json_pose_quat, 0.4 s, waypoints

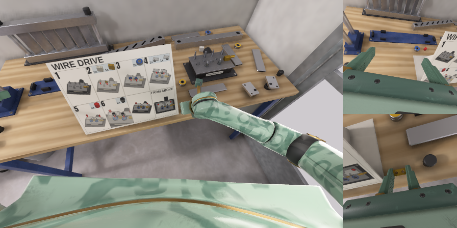R 480 -66 39, 54 14 -83, 26 -96 1, 27. L 348 544 261, 82 7 -57, 8 -100 0, 110. Base. Camera 127 2 573, 50 2 -87, 3 -100 0
{"right": {"position": [0.480, -0.066, 0.039], "rotation": [0.035, -0.948, -0.128, -0.289], "gripper": 0.027}, "left": {"position": [0.348, 0.544, 0.261], "rotation": [0.019, -0.885, -0.035, -0.463], "gripper": 0.110}, "base": [0.000, 0.000, 0.000]}

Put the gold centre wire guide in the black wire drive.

{"right": {"position": [0.481, -0.116, 0.108], "rotation": [0.036, -0.949, -0.123, -0.290], "gripper": 0.017}, "left": {"position": [0.347, 0.544, 0.261], "rotation": [0.020, -0.885, -0.038, -0.463]}}
